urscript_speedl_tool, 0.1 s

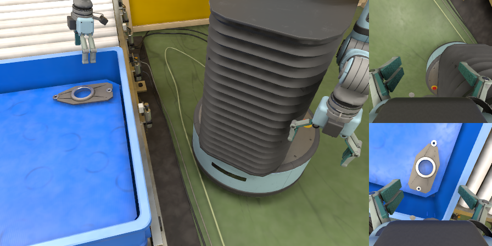R -367 547 860, -22 97 -9, -53 -4 85, 120. L 343 537 416, 0 100 0, -86 0 51, 120. Camera 1011, 1 73 68, 100 -1 0

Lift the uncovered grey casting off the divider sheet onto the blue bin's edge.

speedl(in_tool([0.078, -0.040, 0.034, -0.18, 0.34, 0.55]), a=5) # right
rq_move(0) # right
speedl(in_tool([0.000, 0.000, 0.000, 0.00, 0.00, 0.00]), a=5) # left
rq_move(0) # left
